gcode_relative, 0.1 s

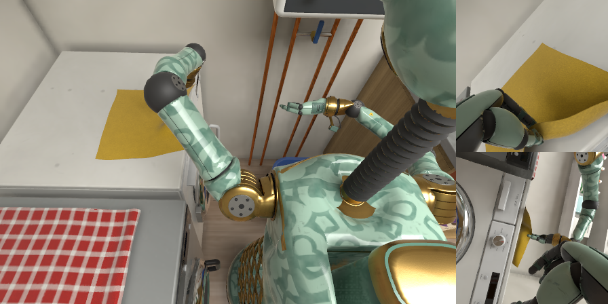R 468 9 859, 64 64 -42, -52 77 38, 28, tips 13 11 104, 13 68 106, 5 37 62. L 411 374 900, 1 -12 -99, 4 -99 12, 0, tips 9 -36 105, 13 -46 106, 5 -38 53. Camera -115 217 1439, 56 -1 -83, 1 -100 2

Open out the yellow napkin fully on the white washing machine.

T1 G91 G1 X0.0 Y0.0 Z0.0 A0.0 B0.0 C0.0 S28.7
T2 G91 G1 X-0.3 Y9.9 Z4.7 A-1.4 B-0.2 C0.2 S0.0
